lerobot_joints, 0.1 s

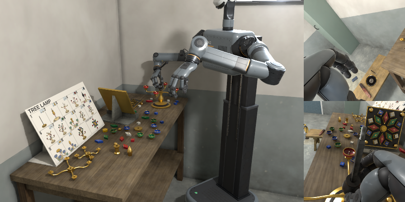R joints -41 41 46 90 101 -92 -51, 163 -573 165, -17 43 -88, 95 30 -4, 28, tips 17 25 123, 26 70 124, 6 69 124, -14 43 56. L joints 41 67 -28 114 48 -86 59, 620 294 426, 3 -1 -100, -96 -27 -2, 58, tips 17 -10 123, 27 -84 124, 6 -84 124, -13 -40 66. Torso joints 828. Base. Camera 1326 1244 810, -48 -81 -34, -86 52 -2
{"right_j1.pos": -40.9, "right_j2.pos": 41.5, "right_j3.pos": 46.2, "right_j4.pos": 90.0, "right_j5.pos": 100.5, "right_j6.pos": -92.0, "right_j7.pos": -51.4, "right_grip.pos": 30, "right_thumb_x.pos": 16.9, "right_thumb_y.pos": 24.6, "right_thumb_z.pos": 123.1, "right_index_x.pos": 25.6, "right_index_y.pos": 70.1, "right_index_z.pos": 124.2, "right_middle_x.pos": 5.6, "right_middle_y.pos": 69.1, "right_middle_z.pos": 124.5, "right_ring_x.pos": -13.6, "right_ring_y.pos": 42.8, "right_ring_z.pos": 55.9, "left_j1.pos": 40.6, "left_j2.pos": 66.5, "left_j3.pos": -27.6, "left_j4.pos": 113.8, "left_j5.pos": 48.5, "left_j6.pos": -86.4, "left_j7.pos": 58.8, "left_grip.pos": 60, "left_thumb_x.pos": 17.0, "left_thumb_y.pos": -9.6, "left_thumb_z.pos": 123.2, "left_index_x.pos": 26.9, "left_index_y.pos": -83.7, "left_index_z.pos": 124.4, "left_middle_x.pos": 5.6, "left_middle_y.pos": -84.1, "left_middle_z.pos": 124.1, "left_ring_x.pos": -13.1, "left_ring_y.pos": -40.1, "left_ring_z.pos": 66.4, "t1.pos": 828.4, "forward.pos": 0.0, "left.pos": 0.0, "turn_left.pos": 0.0}

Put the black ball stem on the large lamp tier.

{"right_j1.pos": -40.3, "right_j2.pos": 41.0, "right_j3.pos": 45.2, "right_j4.pos": 89.1, "right_j5.pos": 99.7, "right_j6.pos": -91.3, "right_j7.pos": -52.4, "right_grip.pos": 15, "right_thumb_x.pos": 21.7, "right_thumb_y.pos": 57.5, "right_thumb_z.pos": 111.0, "right_index_x.pos": 23.7, "right_index_y.pos": 51.3, "right_index_z.pos": 118.3, "right_middle_x.pos": 5.6, "right_middle_y.pos": 53.1, "right_middle_z.pos": 117.5, "right_ring_x.pos": -13.4, "right_ring_y.pos": 42.4, "right_ring_z.pos": 56.3, "left_j1.pos": 40.5, "left_j2.pos": 66.6, "left_j3.pos": -27.6, "left_j4.pos": 113.9, "left_j5.pos": 48.5, "left_j6.pos": -86.4, "left_j7.pos": 58.8, "left_grip.pos": 61, "left_thumb_x.pos": 17.1, "left_thumb_y.pos": -9.8, "left_thumb_z.pos": 123.2, "left_index_x.pos": 27.0, "left_index_y.pos": -83.9, "left_index_z.pos": 124.4, "left_middle_x.pos": 5.6, "left_middle_y.pos": -84.6, "left_middle_z.pos": 124.1, "left_ring_x.pos": -13.2, "left_ring_y.pos": -40.0, "left_ring_z.pos": 66.5, "t1.pos": 828.4, "forward.pos": 0.0, "left.pos": 0.0, "turn_left.pos": 0.0}
